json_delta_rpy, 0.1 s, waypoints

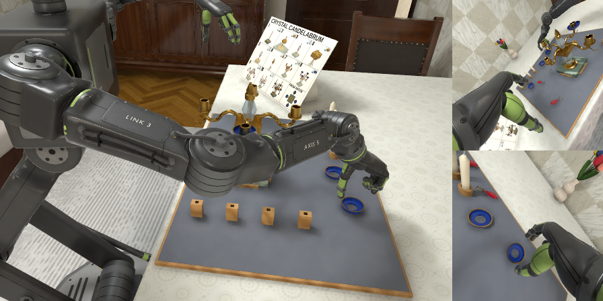R 688 -119 72, -1 0 -100, 97 23 -1, 71, tips 15 4 124, 23 90 125, 6 89 125, -10 40 66, -21 39 59. L 379 364 298, 13 -11 -98, -76 63 -17, 96, tips 15 12 123, 24 -106 124, 6 -106 126, -10 -40 66, -22 -39 60. Base. Camera 321 -767 616, 6 84 -54, 100 -6 1

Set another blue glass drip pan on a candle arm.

{"right": {"position": {"x": 3.5, "y": 1.7, "z": -7.4}, "rotation": {"roll": 0.0, "pitch": -0.4, "yaw": 0.1}, "thumb": {"thumb_x": -0.9, "thumb_y": -0.4, "thumb_z": 0.0}, "index": {"index_x": 0.0, "index_y": -0.2, "index_z": 0.0}, "middle": {"middle_x": -0.1, "middle_y": -0.4, "middle_z": 0.0}, "ring": {"ring_x": 0.0, "ring_y": 0.0, "ring_z": 0.2}, "little": {"little_x": 0.1, "little_y": 0.4, "little_z": -0.8}}, "left": {"position": {"x": -0.4, "y": 0.6, "z": 0.2}, "rotation": {"roll": -0.3, "pitch": -0.3, "yaw": -0.1}, "thumb": {"thumb_x": -0.4, "thumb_y": -0.2, "thumb_z": -0.4}, "index": {"index_x": 0.4, "index_y": -0.2, "index_z": -0.3}, "middle": {"middle_x": -0.1, "middle_y": 0.0, "middle_z": -0.2}, "ring": {"ring_x": 0.0, "ring_y": 0.5, "ring_z": 0.9}, "little": {"little_x": -0.7, "little_y": 0.0, "little_z": -0.1}}, "base": {"forward": 0.1, "left": 0.0, "turn_left": 0.0}}
